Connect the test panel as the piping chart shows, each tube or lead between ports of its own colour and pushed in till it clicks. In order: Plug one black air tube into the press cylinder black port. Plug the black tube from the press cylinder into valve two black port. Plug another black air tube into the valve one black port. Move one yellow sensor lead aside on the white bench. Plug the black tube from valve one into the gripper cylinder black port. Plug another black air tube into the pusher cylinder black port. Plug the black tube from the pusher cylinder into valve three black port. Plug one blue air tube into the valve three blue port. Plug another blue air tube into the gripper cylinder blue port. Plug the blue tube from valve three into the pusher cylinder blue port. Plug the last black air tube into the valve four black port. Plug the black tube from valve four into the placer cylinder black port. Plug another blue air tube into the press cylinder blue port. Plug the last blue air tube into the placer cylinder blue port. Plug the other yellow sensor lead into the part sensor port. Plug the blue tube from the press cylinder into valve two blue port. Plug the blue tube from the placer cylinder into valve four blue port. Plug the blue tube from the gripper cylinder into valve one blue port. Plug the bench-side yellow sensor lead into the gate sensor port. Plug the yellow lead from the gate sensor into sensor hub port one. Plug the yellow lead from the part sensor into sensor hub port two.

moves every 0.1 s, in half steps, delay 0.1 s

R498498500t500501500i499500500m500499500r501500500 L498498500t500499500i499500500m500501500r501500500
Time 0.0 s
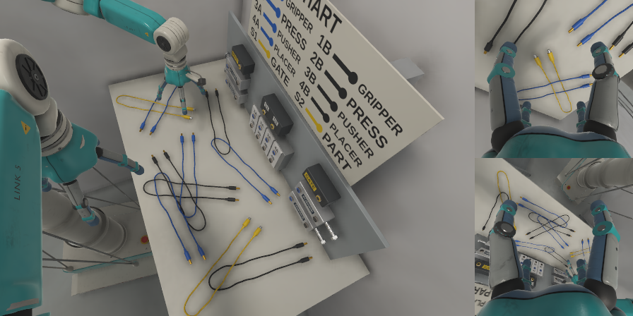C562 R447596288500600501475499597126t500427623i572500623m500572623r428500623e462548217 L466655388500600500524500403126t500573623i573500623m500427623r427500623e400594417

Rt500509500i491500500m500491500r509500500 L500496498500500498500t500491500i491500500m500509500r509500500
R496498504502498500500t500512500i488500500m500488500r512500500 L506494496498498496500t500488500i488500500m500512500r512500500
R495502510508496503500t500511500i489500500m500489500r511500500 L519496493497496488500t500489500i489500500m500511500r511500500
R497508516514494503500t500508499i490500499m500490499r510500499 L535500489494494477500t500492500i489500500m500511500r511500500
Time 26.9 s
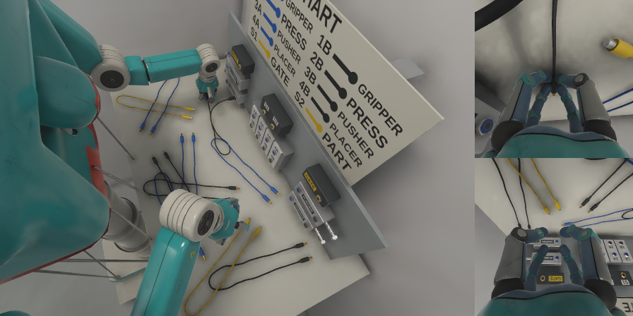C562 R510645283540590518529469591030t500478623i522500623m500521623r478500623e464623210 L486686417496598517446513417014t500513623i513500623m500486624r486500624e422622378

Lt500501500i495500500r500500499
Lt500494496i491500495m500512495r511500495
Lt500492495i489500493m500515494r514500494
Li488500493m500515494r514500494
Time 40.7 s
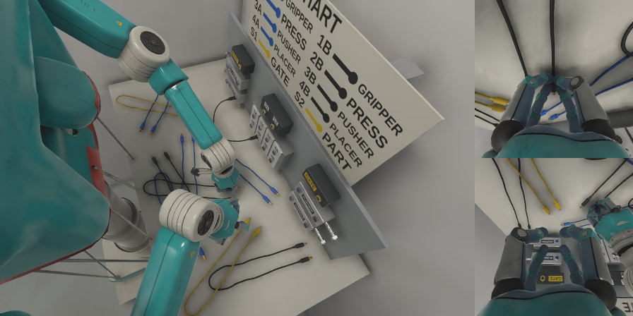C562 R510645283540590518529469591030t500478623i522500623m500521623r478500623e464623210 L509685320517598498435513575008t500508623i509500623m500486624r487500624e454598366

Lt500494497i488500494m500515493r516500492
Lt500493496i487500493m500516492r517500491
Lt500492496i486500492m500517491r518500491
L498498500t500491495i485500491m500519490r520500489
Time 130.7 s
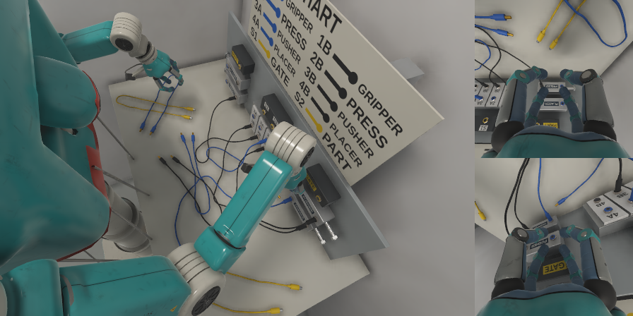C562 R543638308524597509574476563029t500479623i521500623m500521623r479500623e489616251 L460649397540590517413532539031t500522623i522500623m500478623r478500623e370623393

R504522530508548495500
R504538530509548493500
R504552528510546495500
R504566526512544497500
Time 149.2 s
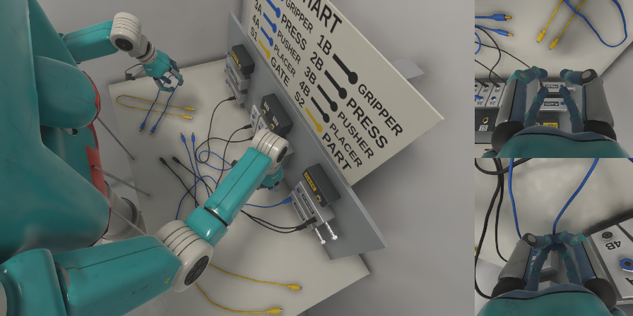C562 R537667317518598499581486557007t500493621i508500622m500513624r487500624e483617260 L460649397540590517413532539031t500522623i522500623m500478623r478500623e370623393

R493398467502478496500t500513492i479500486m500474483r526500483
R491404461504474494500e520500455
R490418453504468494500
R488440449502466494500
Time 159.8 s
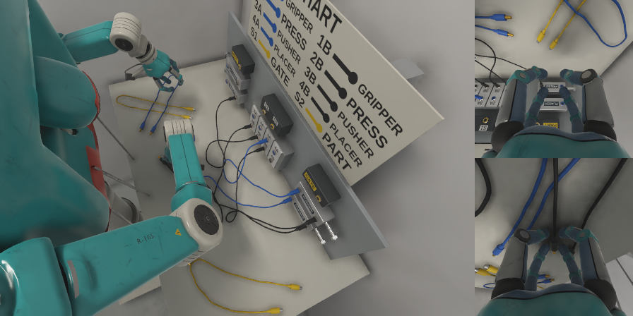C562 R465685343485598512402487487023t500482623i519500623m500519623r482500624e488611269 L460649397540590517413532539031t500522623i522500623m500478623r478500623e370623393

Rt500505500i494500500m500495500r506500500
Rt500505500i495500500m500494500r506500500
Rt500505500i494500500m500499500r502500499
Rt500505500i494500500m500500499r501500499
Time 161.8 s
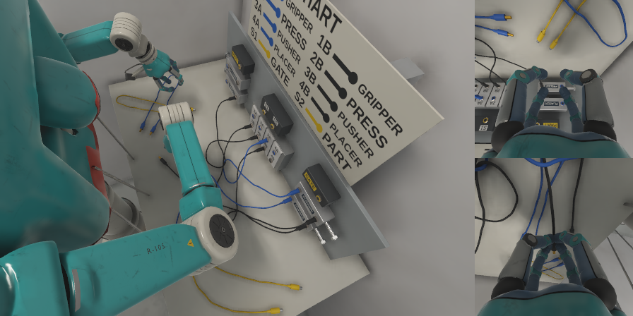C562 R469664341491599514401489513007t500493621i508500622m500513624r487500624e494608265 L460649397540590517413532539031t500522623i522500623m500478623r478500623e370623393

R541424483498546498500t500513491i478500485m500473482r527500482e516494481
R545430483498548498500t500511493i482500488m500476485r524500485e511496483
R550440482498550498500t500509494i484500490m500479487r522500487
R554452482500552500500t500508495i485500491m500480488r521500488
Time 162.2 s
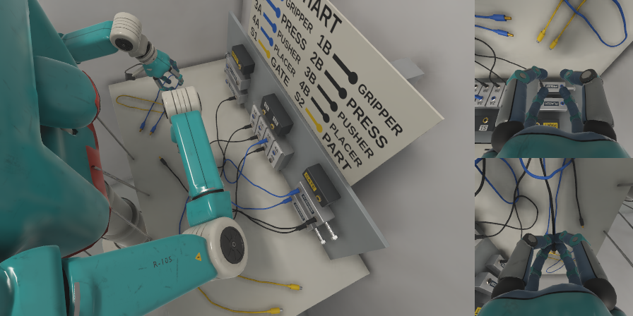C562 R479648338497599515412490546006t500493621i508500622m500513624r487500624e498606261 L460649397540590517413532539031t500522623i522500623m500478623r478500623e370623393

R556464482500554500500
R558474482500554500500
R561484485500556500500
R561496485500556500500
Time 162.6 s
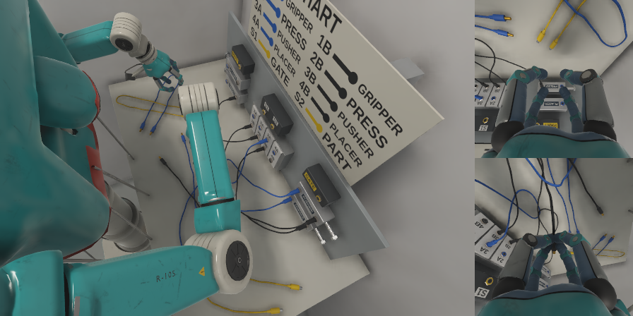C562 R492641334502599515437490577007t500493621i508500622m500513624r487500624e500606257 L460649397540590517413532539031t500522623i522500623m500478623r478500623e370623393

R561510487500556500500
R561520489500556500500
R559530491500554500500
R557540494498552500500
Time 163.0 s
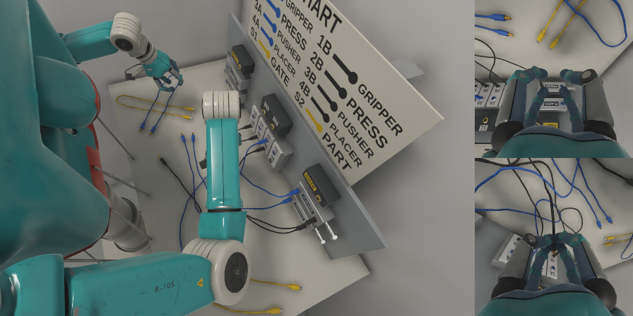C562 R505645331507599512475490596007t500493621i508500622m500513624r487500624e500607254 L460649397540590517413532539031t500522623i522500623m500478623r478500623e370623393

R554548496498552500500
R552554500500550498500t500509494i484500490m500479487r522500487
R550562504500546498500t500511493i482500488m500476485r524500485
R546564506500544498500t500512492i479500486m500474483r526500483
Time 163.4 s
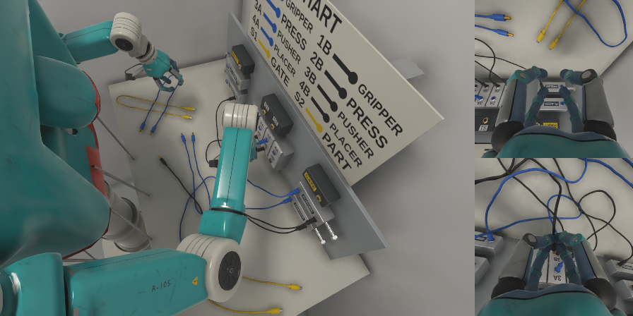C562 R517656331511599508513491599007t500493621i508500622m500513624r487500624e497609255 L460649397540590517413532539031t500522623i522500623m500478623r478500623e370623393

R535554509500534498500t500513491i478500485m500473482r527500482
R527540508500524498500
R518524505502514500500
R508508503t500511493i482500488m500477485r524500485
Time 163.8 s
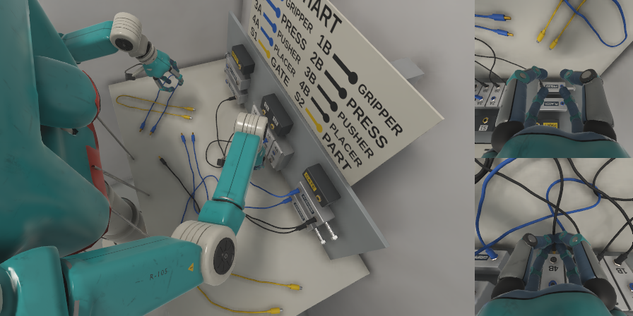C562 R525668332512599504535491593006t500493621i508500622m500513624r487500624e494610261 L460649397540590517413532539031t500522623i522500623m500478623r478500623e370623393

R502500502t500508495i485500491m500480488r521500488
R500498500500500498500
hold
hold
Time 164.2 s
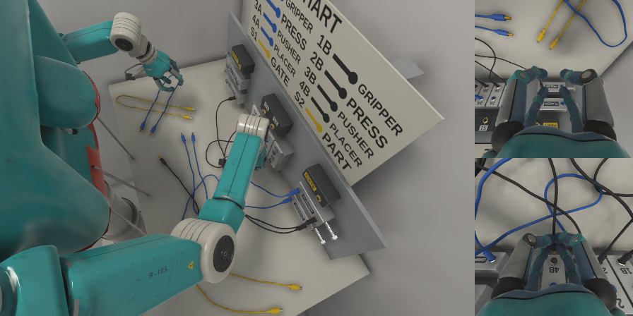C562 R525668333512599505536491593007t500493621i508500622m500513624r487500624e494609262 L460649397540590517413532539031t500522623i522500623m500478623r478500623e370623393

hold
R510496505
R519496510502502502500
R525496512
R525500512
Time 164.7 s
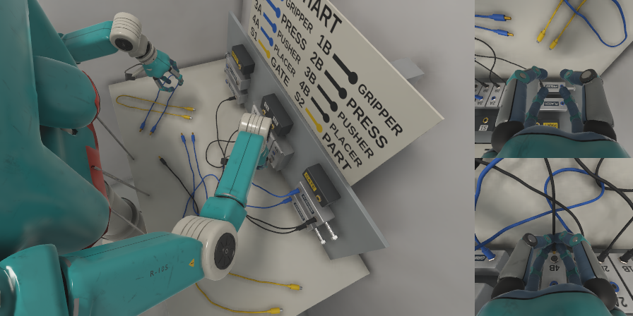C562 R528668334512599506537490592007t500493621i508500622m500513624r487500624e495608263 L460649397540590517413532539031t500522623i522500623m500478623r478500623e370623393

R521500510
R515502507
R512500505
R508498505
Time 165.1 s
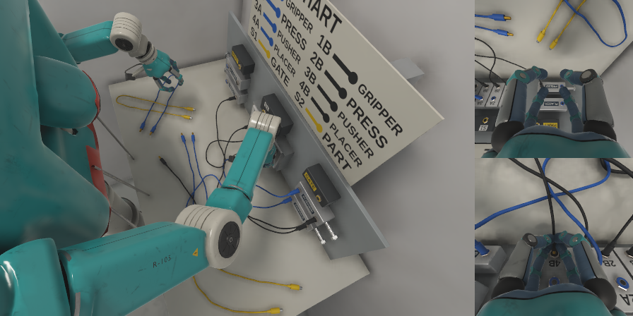C562 R532669336512599506537490592007t500493621i508500622m500513624r487500624e496605267 L460649397540590517413532539031t500522623i522500623m500478623r478500623e370623393

R504496502500500500500
R502496500t500509494i484500489m500479487r522500486
Rt500511493i482500488m500477485r524500485
Rt500512492i480500486m500474483r526500483
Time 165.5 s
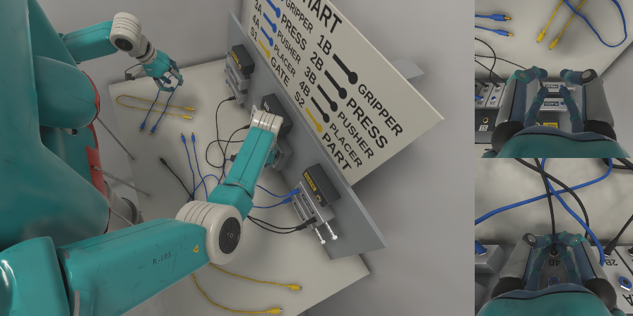C562 R533669336511599506537490592007t500493621i508500622m500513624r487500624e497604269 L460649397540590517413532539031t500522623i522500623m500478623r478500623e370623393

Rt500513492i479500485m500473482r527500482
R506496502
R512496505
R516494505
R517494507
R519494508
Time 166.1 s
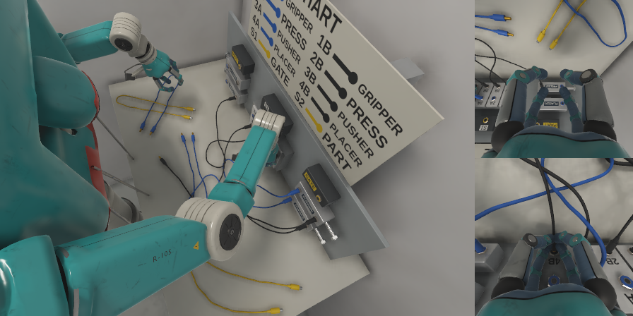C562 R534669337511599505537491592006t500493621i508500622m500513624r487500624e497603270 L460649397540590517413532539031t500522623i522500623m500478623r478500623e370623393

R521494508
R521494508
hold
hold
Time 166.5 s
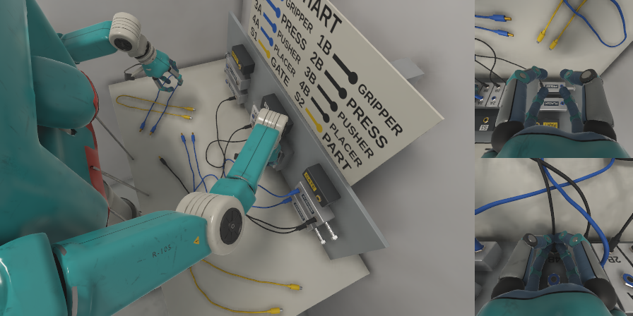C562 R535669338510599505537491593006t500493621i508500622m500513624r487500624e497602272 L460649397540590517413532539031t500522623i522500623m500478623r478500623e370623393

R514494505502502498500
R512494505
R502496500
R492498495
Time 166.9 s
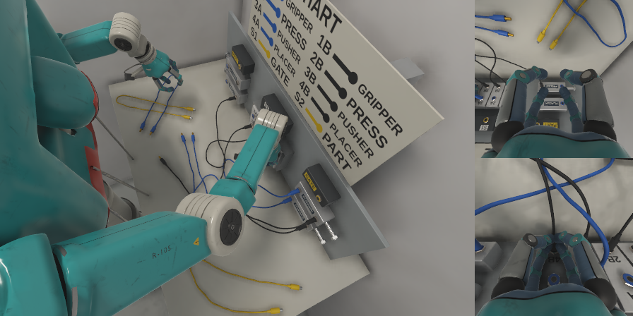C562 R535669338511599506537491592006t500493621i508500622m500513624r487500624e497602272 L460649397540590517413532539031t500522623i522500623m500478623r478500623e370623393

R490498495
hold
hold
R496498498m500474482 L496490498
